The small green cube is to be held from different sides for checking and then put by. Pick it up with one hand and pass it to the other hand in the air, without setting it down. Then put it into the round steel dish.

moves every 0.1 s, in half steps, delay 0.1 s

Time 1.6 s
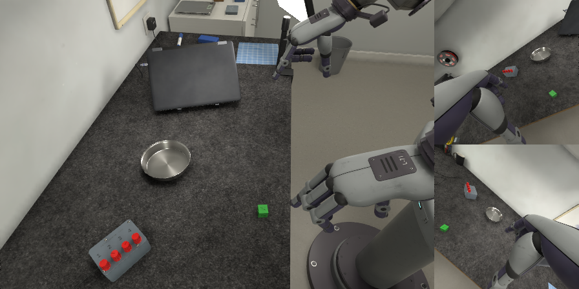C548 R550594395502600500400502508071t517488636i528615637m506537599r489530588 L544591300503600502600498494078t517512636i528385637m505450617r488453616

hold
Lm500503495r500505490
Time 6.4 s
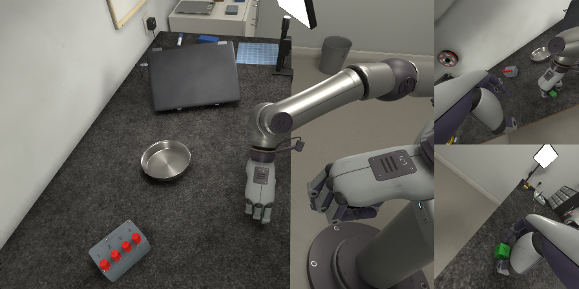C548 R525661335500600499478499402013t516526637i525576638m506536598r489531589 L544591300503600502600498494024t517481637i525417638m505464599r489470588

Rt500503500i499494500
Rt500503500i500496500
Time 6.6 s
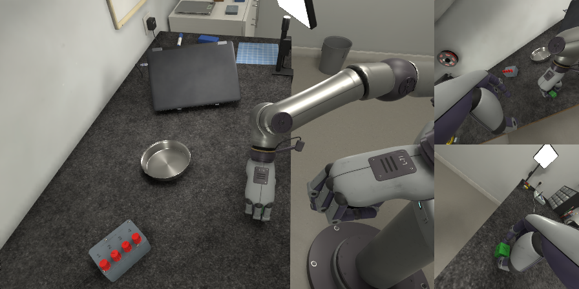C548 R525661335500600499478499402005t516531637i524569639m505536598r489531589 L544591300503600502600498494024t517481637i525417638m505464599r489470588

Rt501508498i499491497m500500499r500500499
Rt502522493i498478491m500498495r500498495
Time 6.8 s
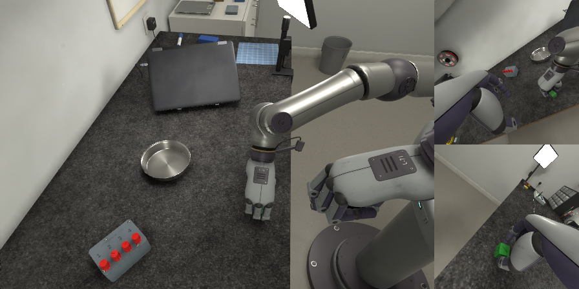C548 R525661335500600499478499402004t516531637i524569639m505536598r489531588 L544591300503600502600498494024t517481637i525417638m505464599r489470588

R499482503t504530488i498471485 L493500508504502500500
R498454505t504526490i498475488m500498495r500499495 L483500520513506500500
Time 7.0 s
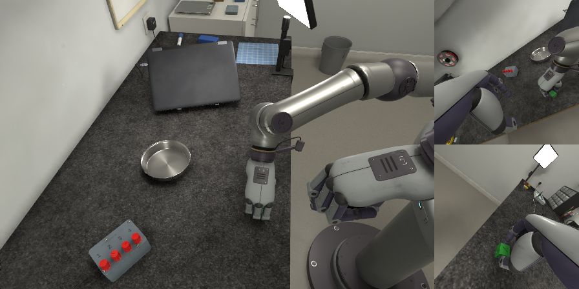C548 R525660336500600499478499402001t514533636i524567638m505535595r489529585 L543591300503600504600498493024t517481637i525417638m505464599r489470588

R497436508491500504500t506525491i498475489m500498495r500499495 L476502528522510500500
R498436514479500513500t507526491m500498495r500499495 L470500530530512501500
